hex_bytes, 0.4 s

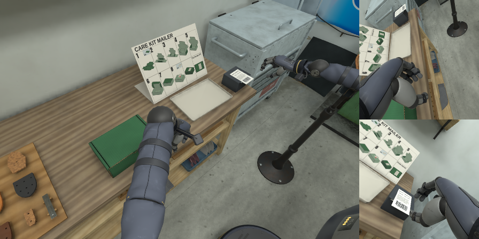R 462 584 801, -34 87 36, -59 -50 63, 31, tips 15 24 124, 24 70 126, 6 70 125, -10 40 66, -21 39 59. L 21 592 367, -7 99 -13, -51 -14 -85, 36, tips 15 -21 124, 21 -73 125, 4 -72 125, -12 -73 122, -27 -75 109. Base. Camera 1578, 3 78 63, 100 -4 0

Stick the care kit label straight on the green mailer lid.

7F68029356DB7F57FCAE08008008008008008008008008008008008008008008008008008008008008009F4800800800800800800800800800800800800800800800800800800
